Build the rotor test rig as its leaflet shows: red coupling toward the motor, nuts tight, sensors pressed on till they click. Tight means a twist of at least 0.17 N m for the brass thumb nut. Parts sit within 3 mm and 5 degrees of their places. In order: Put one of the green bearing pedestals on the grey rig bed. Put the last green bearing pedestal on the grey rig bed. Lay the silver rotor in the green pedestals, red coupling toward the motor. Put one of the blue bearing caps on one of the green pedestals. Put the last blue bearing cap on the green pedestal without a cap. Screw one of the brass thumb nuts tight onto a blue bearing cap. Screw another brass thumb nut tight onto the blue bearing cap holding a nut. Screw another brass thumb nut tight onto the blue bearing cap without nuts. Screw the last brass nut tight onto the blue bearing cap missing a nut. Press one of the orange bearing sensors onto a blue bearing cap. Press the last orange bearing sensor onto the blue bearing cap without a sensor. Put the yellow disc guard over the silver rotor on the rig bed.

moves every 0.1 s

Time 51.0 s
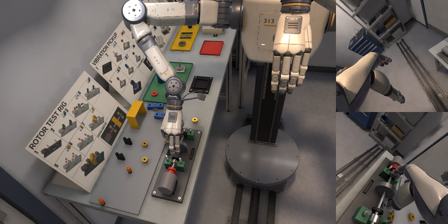C547 R470719409496599487477486404074t515502624i523591625m507592625r490541565l478540559e442628497 L545619380500600500530500595096t515512623i521394624m504394625r487393622l472396602e621614388

R498477503500498500500
R496470509501494500500l501499501
R493474517501489501500e503494540
R491489523501484501500
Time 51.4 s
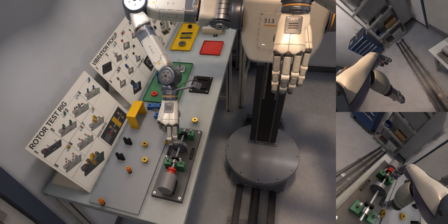C547 R469709413497599487487487402074t515502624i523591625m507592625r490541566l479539560e443624508 L545619380500600500530500595096t515512623i521394624m504394625r487393622l472396602e621614388

R489503527501481501500
R486509529502479501500
R483512537502475501500
R480514544503470502500
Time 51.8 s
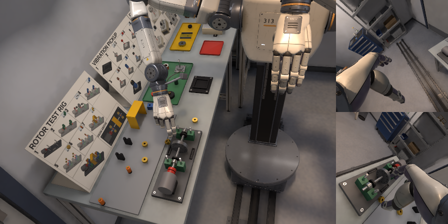C547 R463713427499599488519489403074t515502624i523591625m507592625r490541566l479539560e447613514 L545619380500600500530500595096t515512623i521394624m504394625r487393622l472396602e621614388

R479515549503467502500
R480516549504467501500
R480517549504467501500
R480517550504466501500
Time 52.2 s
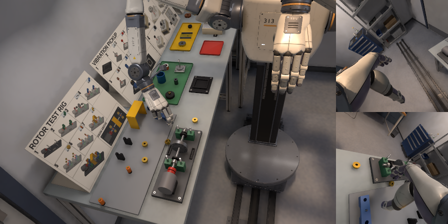C547 R455719446501600492561493421074t515502624i523591625m507592625r490541566l479539560e451602507 L545618381500600500530500595096t515512623i521394624m504394625r487393622l472396602e621614388

R480517549504466501500
R480517549504467501500
R480517549503466502500
R481517547503468502500
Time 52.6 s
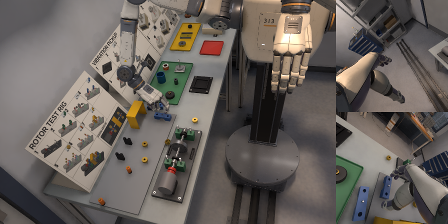C547 R447725466501600496590497456074t515502624i523591625m507592625r490541566l479539560e449606503 L545618380500600500530500595096t515512623i521394624m504394625r487393622l472396602e621614388

R483515542503471502500
R486513535503476501500
R491510525503482501500
R494506516502488501500
